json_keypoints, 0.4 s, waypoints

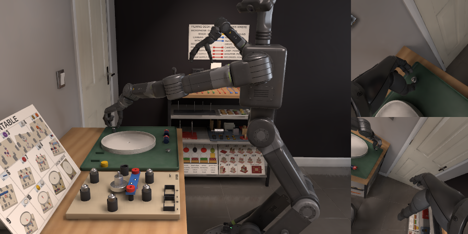R 307 -331 352, 0 0 -100, 100 0 0, 96, tips 15 -12 123, 21 106 124, 4 106 125, -13 107 122, -28 104 102. L 701 10 44, 8 -1 -100, -99 9 -8, 30, tips 15 -24 124, 24 -70 126, 6 -69 125, -10 -40 66, -21 -39 60. Base. Camera 40 1368 524, 23 -93 -28, -97 -24 1
{"right": {"points": [306.4, -331.1, 472.3, 248.5, -331.1, 352.3, 364.5, -331.0, 352.4], "thumb": [15.0, -12.0, 123.1], "index": [21.1, 105.6, 124.2], "middle": [4.0, 106.2, 125.3], "ring": [-12.5, 106.7, 121.6], "little": [-28.2, 104.4, 102.2]}, "left": {"points": [691.1, 10.5, 163.3, 676.2, 11.8, 41.6, 726.0, 7.4, 45.8], "thumb": [14.9, -24.2, 124.2], "index": [23.6, -69.6, 125.8], "middle": [6.1, -69.4, 125.5], "ring": [-9.9, -40.2, 65.7], "little": [-21.3, -39.2, 59.7]}, "base": [0.0, 0.0, 0.000]}

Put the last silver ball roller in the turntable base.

{"right": {"points": [306.8, -331.0, 472.4, 248.6, -331.1, 352.5, 364.6, -331.0, 352.4]}, "left": {"points": [692.6, 9.1, 148.6, 677.1, 10.3, 26.9, 727.6, 5.8, 31.1], "thumb": [14.3, -23.9, 124.2], "index": [24.1, -69.7, 125.7], "middle": [6.1, -69.9, 125.6], "ring": [-9.9, -40.2, 65.3], "little": [-21.2, -39.2, 59.8]}, "base": [0.0, 0.5, 0.000]}
